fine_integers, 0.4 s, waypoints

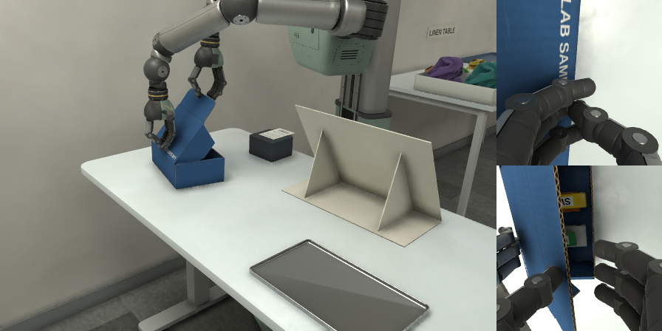R 457 -37 1010, 11 1 -99, -99 -13 -11, 26, tips 0 -23 145, 23 21 147, 0 21 147, -23 21 147. L 616 1 866, 0 0 -100, 99 13 0, 0, tips 0 -1 142, 23 4 143, 0 -11 149, -23 2 143. Base. Camera 822 1363 1361, -32 -87 -38, -94 34 2
45722,-3682,101012,-23012,20190,-1114,2619,0,-2294,14483,2303,2098,14659,0,2095,14664,-2303,2061,14667,61551,124,86618,20655,23627,-23,0,0,-87,14158,2303,404,14270,0,-1085,14905,-2303,212,14285,0,0,0

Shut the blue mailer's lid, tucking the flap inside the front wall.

44101,-3934,99773,-23102,20280,-900,2531,0,-2142,14417,2303,2112,14610,0,2106,14658,-2303,2075,14700,61295,-196,86528,20649,23630,-23,0,0,-950,13631,2303,394,14291,0,450,14204,-2303,230,14276,3,-7,-2
